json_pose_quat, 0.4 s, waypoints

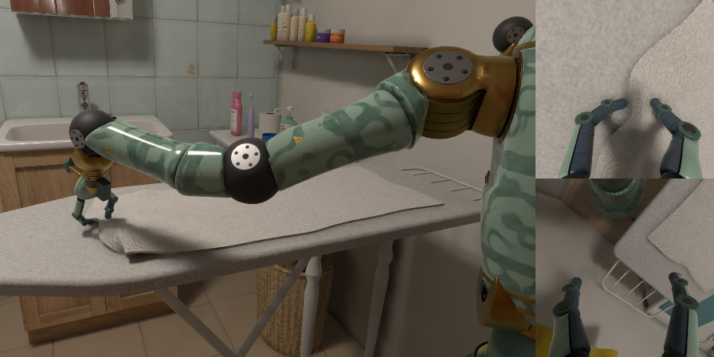R 352 45 1054, 0 0 -100, 0 100 0, 83, tips 0 -50 96, 0 49 97. L -59 685 892, 14 27 -95, 96 -26 7, 23, tips 0 31 96, 0 -3 93. Camera -543 208 1195, 89 31 -33, 34 -94 5
{"right": {"position": [0.352, 0.045, 1.054], "rotation": [0.001, 0.001, -1.000, 0.001], "gripper": 0.083, "thumb": [0.000, -0.050, 0.096], "index": [0.000, 0.049, 0.097]}, "left": {"position": [-0.059, 0.685, 0.892], "rotation": [0.064, -0.781, -0.605, -0.141], "gripper": 0.023, "thumb": [0.000, 0.031, 0.096], "index": [0.000, -0.003, 0.093]}}

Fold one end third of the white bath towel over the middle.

{"right": {"rotation": [0.001, 0.000, -1.000, 0.001]}, "left": {"gripper": 0.010, "index": [0.000, 0.010, 0.080]}}
